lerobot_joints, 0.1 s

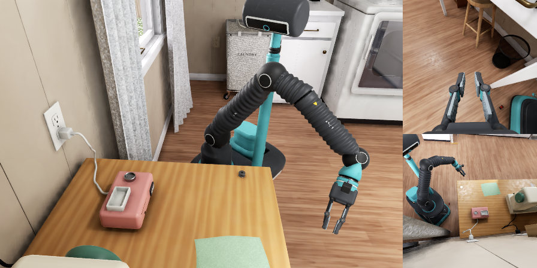R joints -97 28 97 -56 61 -70, 153 610 619, 70 20 -68, 30 -95 3, 20. Torso joints 155. Camera 846 778 1351, -55 -62 -55, -75 66 1
{"j1.pos": -97.1, "j2.pos": 27.8, "j3.pos": 97.1, "j4.pos": -55.6, "j5.pos": 61.3, "j6.pos": -70.3, "grip.pos": 21, "t1.pos": 155.0}

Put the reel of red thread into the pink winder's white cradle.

{"j1.pos": -97.6, "j2.pos": 28.3, "j3.pos": 100.9, "j4.pos": -55.6, "j5.pos": 59.1, "j6.pos": -73.8, "grip.pos": 21, "t1.pos": 154.9}
